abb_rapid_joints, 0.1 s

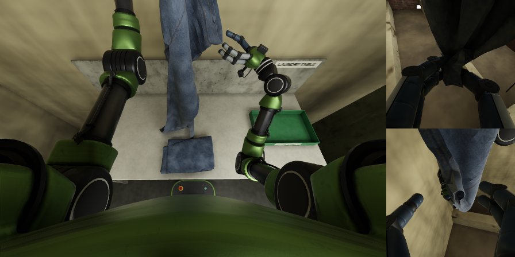R joints 12 16 128 57 -52 -106, 579 -120 716, 29 90 34, -96 29 3, 85, tips 0 -52 146, 12 50 147, -12 50 146. L joints -1 78 57 116 -89 -116, 585 51 1009, -80 -43 42, 47 -88 0, 0, tips 0 5 145, 12 -7 147, -12 -7 148. Torso joints 819. Base. Head 0 63. Camera 101 0 984, 45 0 -89, 0 -100 0
T_ROB_R: MoveAbsJ [12.3,15.6,128.4,56.9,-52.5,-106.1], vmax, fine, tool0;
T_ROB_R: g_MoveTo 84.5;
T_ROB_R: Set_thumb [0.0,-51.7,145.9];
T_ROB_R: Set_index [11.5,50.0,146.6];
T_ROB_R: Set_middle [-11.5,50.0,146.4];
T_ROB_L: MoveAbsJ [-1.1,78.2,56.9,115.9,-88.6,-115.8], vmax, fine, tool0;
T_ROB_L: g_MoveTo 0.0;
T_ROB_L: Set_thumb [0.0,4.8,145.2];
T_ROB_L: Set_index [11.5,-6.8,147.4];
T_ROB_L: Set_middle [-11.5,-7.4,147.9];
Set_torso [819.0];
Set_base [0.0,0.0,0.0];
Set_head [0.1,63.0];

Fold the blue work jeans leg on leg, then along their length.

T_ROB_R: MoveAbsJ [7.4,17.2,128.6,50.6,-51.2,-102.3], vmax, fine, tool0;
T_ROB_R: g_MoveTo 84.9;
T_ROB_R: Set_thumb [0.0,-51.9,145.9];
T_ROB_R: Set_index [11.5,50.3,146.6];
T_ROB_R: Set_middle [-11.5,50.3,146.4];
T_ROB_L: MoveAbsJ [-1.1,78.0,57.5,116.0,-88.2,-115.3], vmax, fine, tool0;
T_ROB_L: Set_thumb [0.0,-21.2,129.3];
T_ROB_L: Set_index [11.5,16.3,135.5];
T_ROB_L: Set_middle [-11.5,15.7,135.6];
Set_base [-0.1,0.0,0.0];
